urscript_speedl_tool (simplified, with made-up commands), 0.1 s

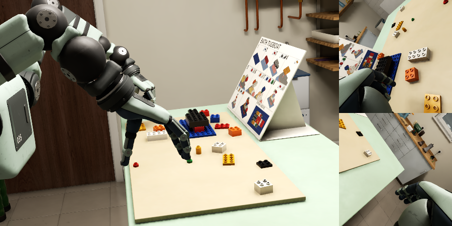R -49 276 737, 0 100 0, 97 0 23, 81, tips 13 -10 103, 18 89 104, 3 89 105, -11 90 102. L -117 404 1551, 1 100 0, -85 1 53, 48, tips 12 2 104, 12 -81 105, 5 -37 62, -8 -34 56. Base. Camera 490, -2 27 96, 100 8 0

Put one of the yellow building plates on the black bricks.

right: speedl(in_tool([0.000, 0.000, 0.000, 0.00, 0.00, 0.00]), a=5)
right: rq_move(0)
right: set_thumb([0.000, 0.000, 0.000])
right: set_index([0.000, 0.000, 0.000])
right: set_middle([0.000, 0.000, 0.000])
right: set_ring([0.000, 0.000, 0.000])
left: speedl(in_tool([0.034, 0.045, 0.064, -0.03, -0.01, 0.21]), a=5)
left: rq_move(104)
left: set_thumb([0.000, 0.000, 0.000])
left: set_index([0.000, 0.000, 0.000])
left: set_middle([0.000, 0.000, 0.000])
left: set_ring([0.000, 0.000, 0.000])
set_base([0.000, 0.000, 0.00])
